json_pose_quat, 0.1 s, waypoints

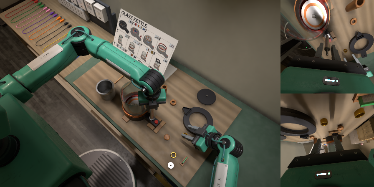R 540 -303 89, 0 77 -64, -100 0 0, 43. L 499 -121 177, 1 0 -100, 70 -71 0, 28. Base. Camera 217 -350 916, 35 37 -86, 65 -75 -6
{"right": {"position": [0.540, -0.303, 0.089], "rotation": [0.300, -0.641, 0.641, 0.299], "gripper": 0.043}, "left": {"position": [0.499, -0.121, 0.177], "rotation": [0.001, -0.925, -0.380, -0.004], "gripper": 0.028}, "base": [0.000, 0.000, 0.000]}

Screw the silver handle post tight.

{"left": {"rotation": [0.001, -0.833, -0.554, -0.007]}}
